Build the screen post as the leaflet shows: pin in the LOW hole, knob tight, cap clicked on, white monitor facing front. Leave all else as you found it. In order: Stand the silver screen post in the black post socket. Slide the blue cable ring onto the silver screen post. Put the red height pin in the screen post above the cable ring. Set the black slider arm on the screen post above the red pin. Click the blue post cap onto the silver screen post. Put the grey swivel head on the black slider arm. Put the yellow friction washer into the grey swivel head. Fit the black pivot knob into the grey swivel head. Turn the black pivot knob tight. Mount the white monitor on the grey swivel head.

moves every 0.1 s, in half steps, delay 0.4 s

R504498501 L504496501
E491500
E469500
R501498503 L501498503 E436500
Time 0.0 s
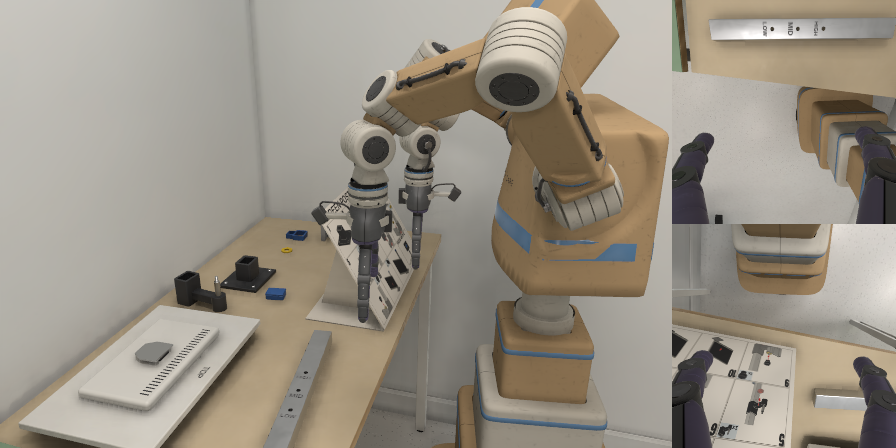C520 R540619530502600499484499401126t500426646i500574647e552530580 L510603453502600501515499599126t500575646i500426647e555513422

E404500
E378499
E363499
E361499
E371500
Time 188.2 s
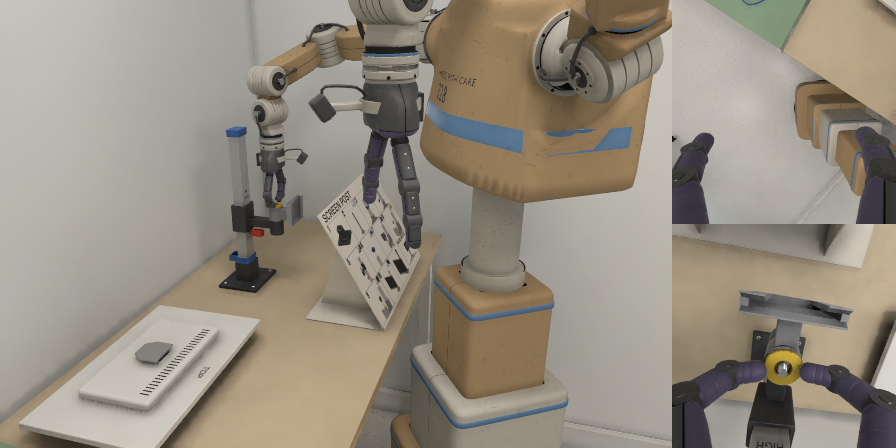C520 R459612586501600498479498402026t500478630i500521631e494519618 L513552404502600502473499596126t500575646i500426647e567461396

Rt500501500i500499500
Rt500499500i500501500
Rt500497500i500504500
Rt500494501i500506501
Rt500492502i500508500
Rt500496500
Ri500503500
Rt500501499
hold
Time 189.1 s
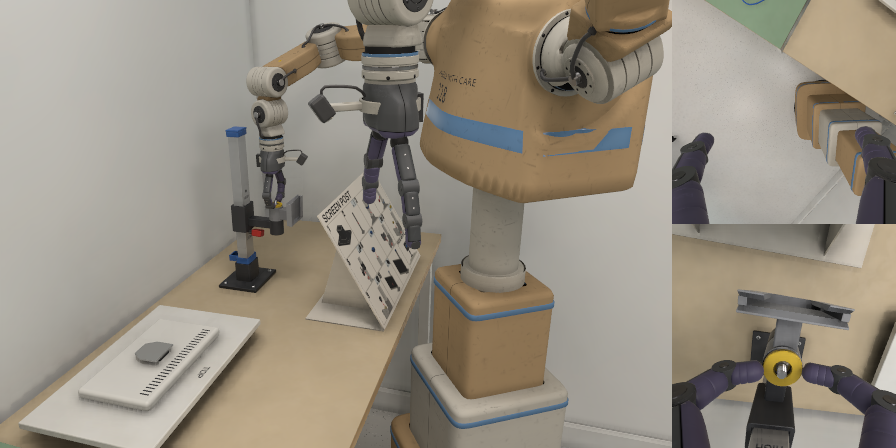C520 R458613586501600498479498402033t500474630i500524631e494519618 L513552404502600502473499596126t500575646i500426647e567461396

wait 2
R502492499
R502486499
R504480501
R504474501
R502468499
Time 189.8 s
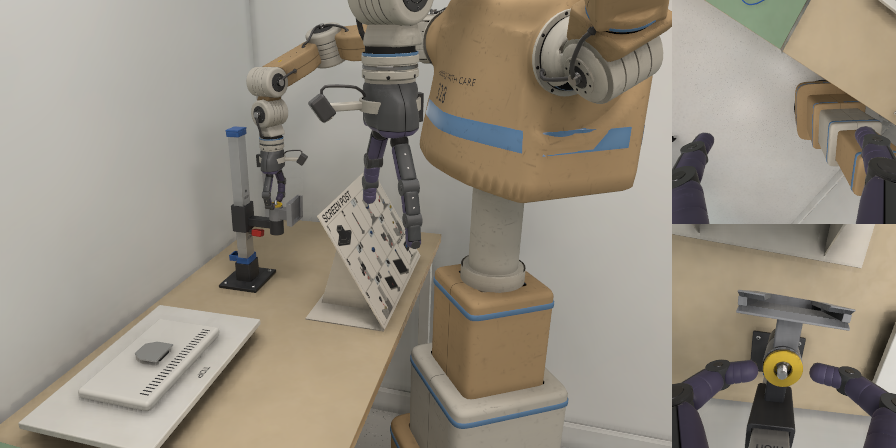C520 R458613586501600498479498402042t500470630i500529631e494519618 L513552404502600502473499596126t500575646i500426647e567461396

R502464499e497476497 Le496502501
R504464501e496472495
R504468501e497478497 Le494500502
R502478499e497482497
R504486501
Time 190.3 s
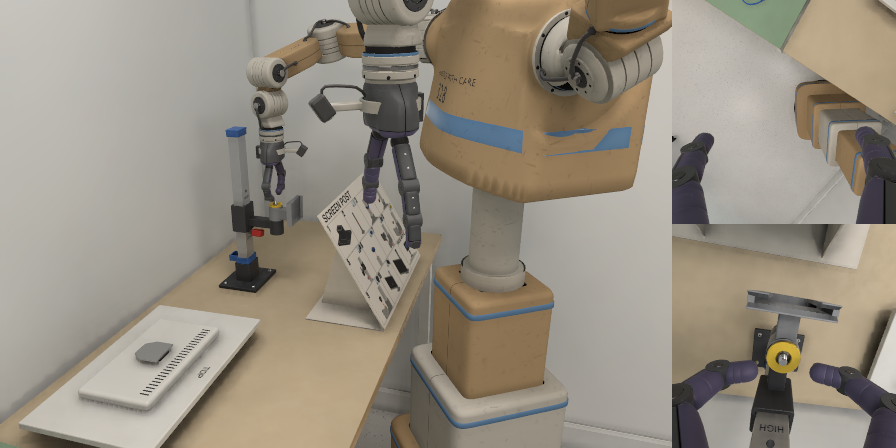C520 R458607586501600498479498402042t500471630i500529631e494517619 L513552405502600502473499596126t500575646i500426647e567461396

hold
hold
R502496499
hold
hold
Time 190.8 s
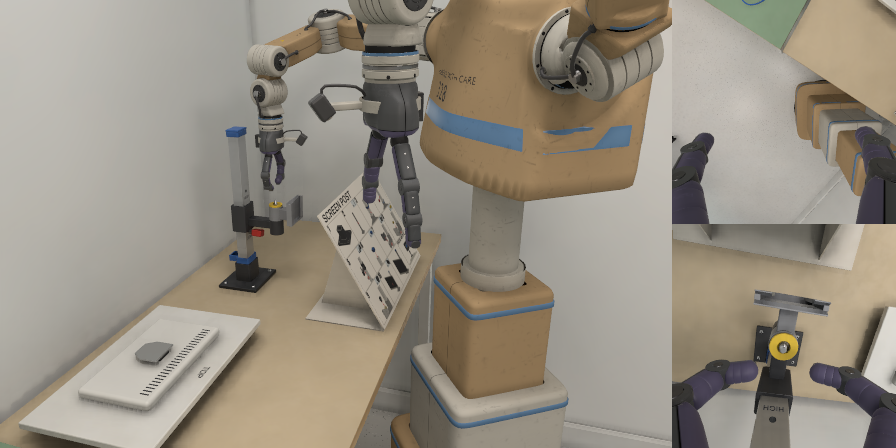C520 R459601586501600498479498402042t500471630i500529631e495511620 L513552404502600502473499596126t500575646i500426647e567461395

hold
Rt500498502i500502502
Rt500490509i500511510
Rt500476516i500527516
Rt500463513i500533513
Ri500527506
Rt500482500i500519500
Rt500492499
hold
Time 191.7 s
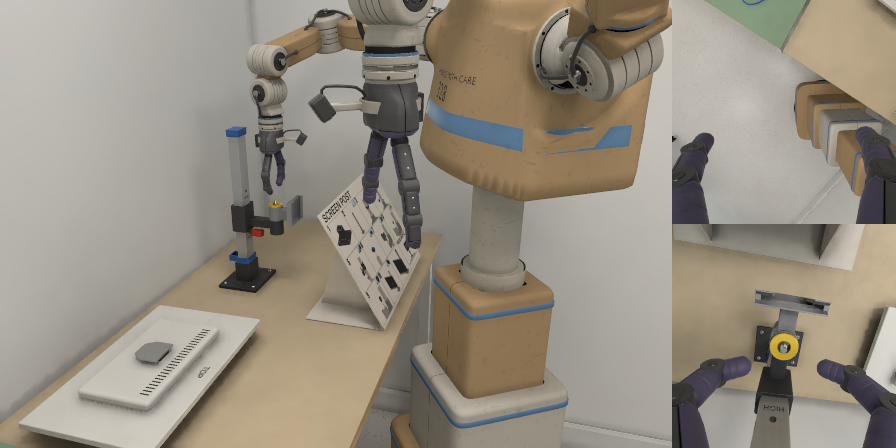C520 R459601586501600498479498402067t500458641i500542642e495511620 L513552404502600502473499596126t500575646i500426647e567461395

hold
R506498505t500512500i500488500
R508496512t500513500
R513496523t500511499i500489499
R518496534502502499500t500507499i500490499
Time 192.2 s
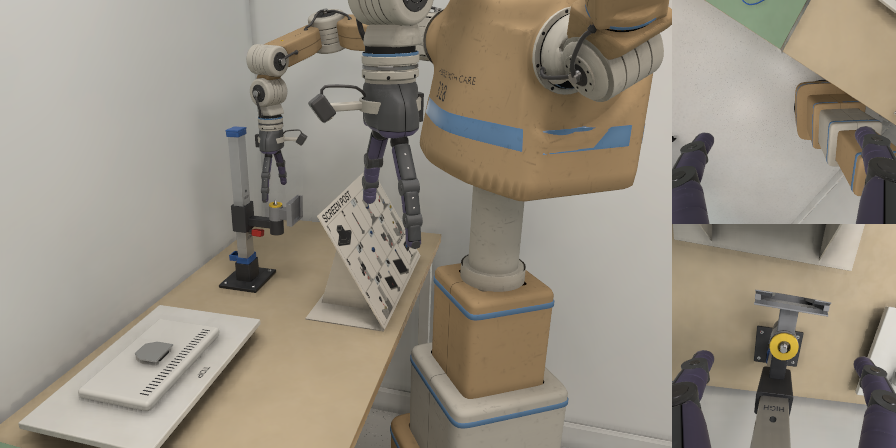C520 R459601586501600498479498402126t500426646i500574647e495511620 L513552404502600502473499596126t500575646i500426647e567461395

R523494550t500505500i500489500
R528494563500502500500t500505500i500488500
R531496572t500506500i500487500
R530498575500502500500t500507500i500488500
R530504568500504500500t500508500i500495500
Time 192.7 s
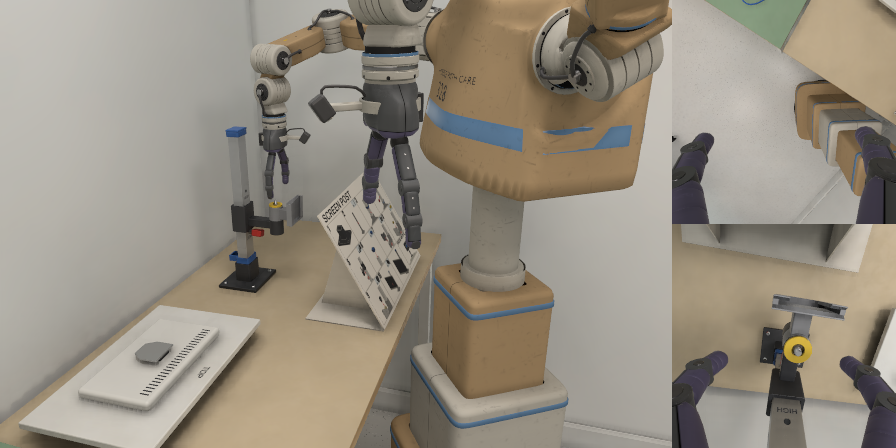C520 R461601591501600499479499402101t500441646i500559647e498511623 L513552404502600502473499596126t500575646i500426647e567461395

R528514563t500508500i500495500
R526530555t500508500i500496500
R523544545502502499500t500508500
R520558540500504500500i500486499
R517564537501504502500i500499500
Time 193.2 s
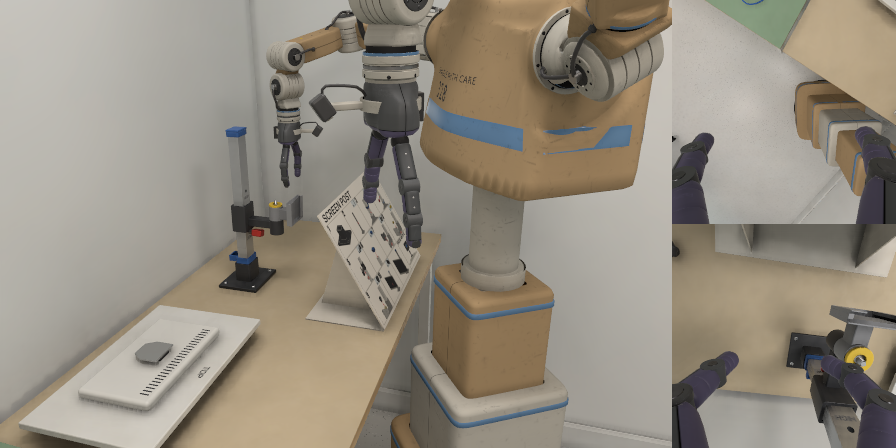C520 R467600608501600498477498403076t500450646i500542646e510513635 L513552405502600502473499596126t500575646i500426647e567461395

R516566535
R518566534501502502500
R522566540
R528560546501504502500
R531546549501504502500
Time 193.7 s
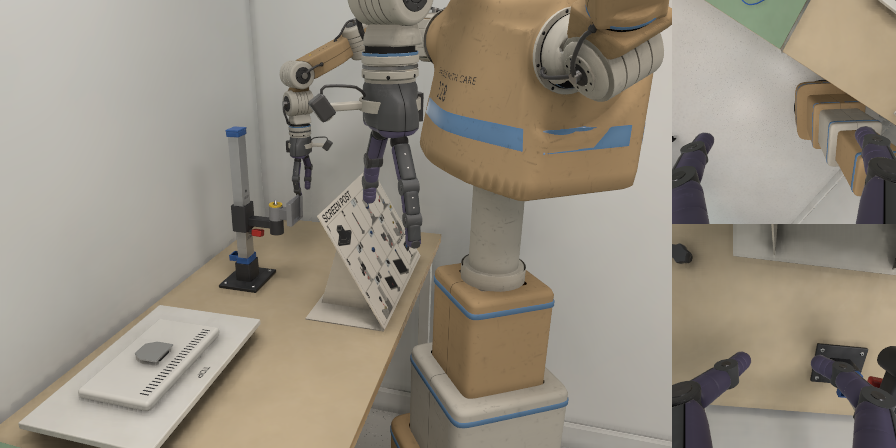C520 R474613622502600498474498403055t500461646i500533646e516517639 L513552405502600502473499596126t500575646i500426647e567461395

R536538552501504502500
R539530555501504502500
R542526561
R544522566500504500500
R544518566
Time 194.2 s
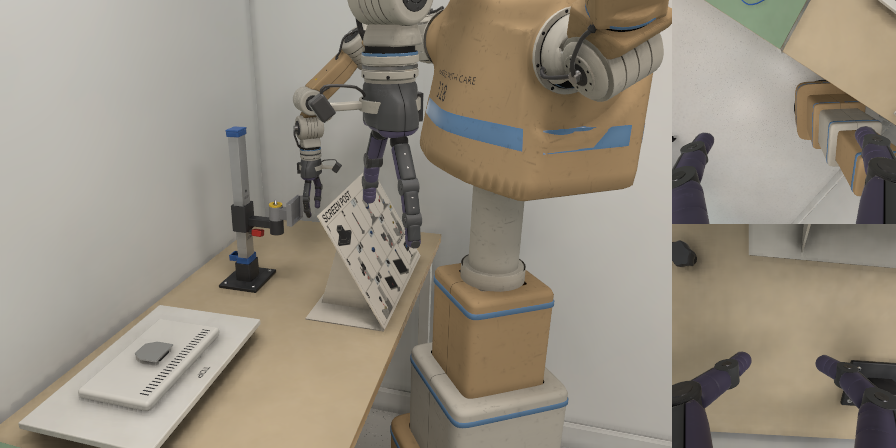C520 R479631633502600498472499404059t500461646i500537646e517522639 L513552405502600502473499596126t500575646i500426647e567461395

R547516563501504502500
R552516558501504502500e524512510
R557512546
R560510537500502500500
R561508524
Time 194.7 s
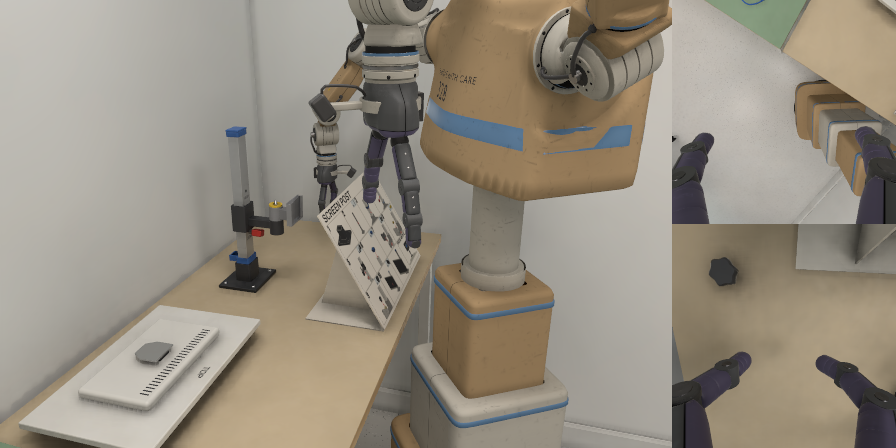C520 R491641652502600498469499405059t500462646i500537646e521525641 L513552405502600502473499596126t500575646i500426647e567461395

R560508512501502502500
R552504500
R542502494
R530500496
R519500494
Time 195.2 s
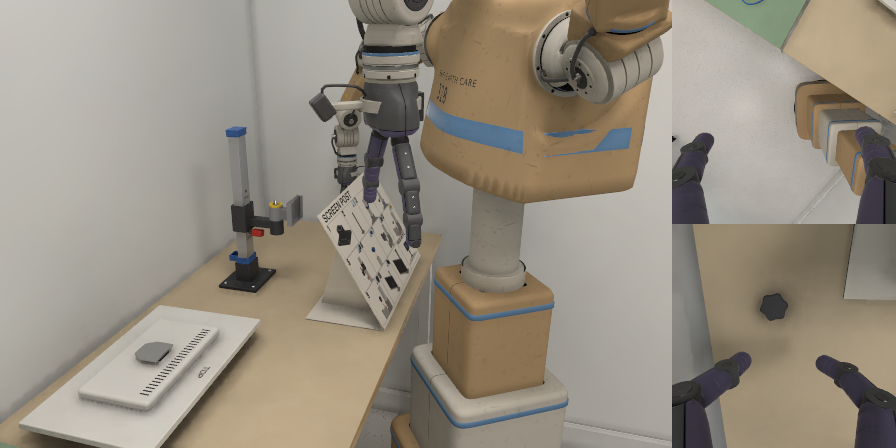C520 R506645664502600498466498406059t500461646i500537646e527527643 L513552405502600502473499596126t500575646i500426647e567462396

R510498497
hold
hold
hold
R503500497500502500500t500505500i500495500
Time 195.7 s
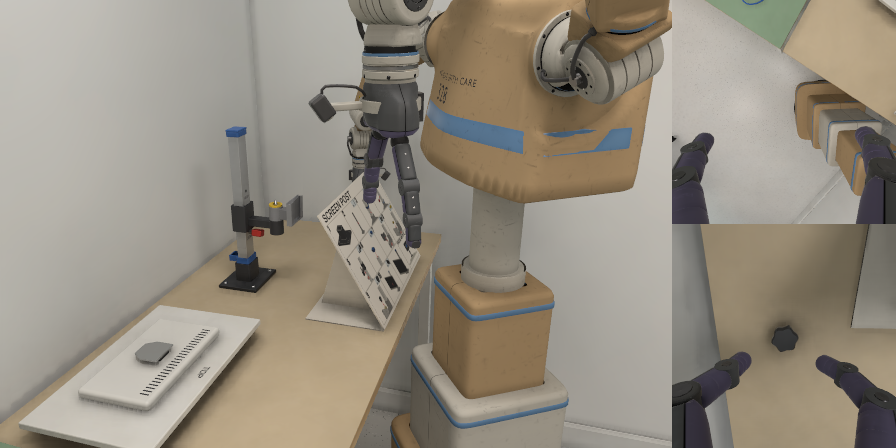C520 R515646664501600498466498406059t500461646i500537646e530525645 L513552405502600502473499596126t500575646i500426647e567462396

R503504497500504500500
R501512498500508500500t500505500i500495500
R499518498500512500500t500504499i500495499
R501526498500516500500t500514497i500480495
R501530496500520500500t500506499i500491499
R501532496502520499500t500497501i500504501
